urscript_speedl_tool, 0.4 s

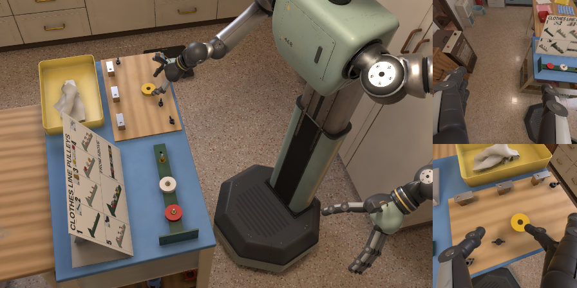R -144 1315 1155, -65 76 3, 0 -5 100, 70, tips 0 -45 145, 23 102 129, 0 43 147, -23 103 129. L 357 963 399, -68 68 -28, -32 7 94, 126, tips 0 76 145, 23 -74 147, 0 -74 147, -23 -74 147. Base. Camera 1431, 6 83 56, 100 -7 0

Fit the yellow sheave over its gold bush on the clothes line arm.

speedl(in_tool([-0.037, 0.104, 0.076, -0.15, -0.01, 0.19]), a=5) # right
rq_move(110) # right
set_thumb([0.000, 0.000, 0.000]) # right
set_index([0.000, 0.000, 0.000]) # right
set_middle([0.000, 0.003, 0.000]) # right
set_ring([0.000, 0.000, 0.000]) # right
speedl(in_tool([0.000, 0.001, -0.001, 0.00, 0.00, 0.00]), a=5) # left
rq_move(0) # left
set_thumb([0.000, 0.000, 0.000]) # left
set_index([0.000, 0.000, 0.000]) # left
set_middle([0.000, 0.000, 0.000]) # left
set_ring([0.000, 0.000, 0.000]) # left
set_base([0.000, 0.000, 0.000])
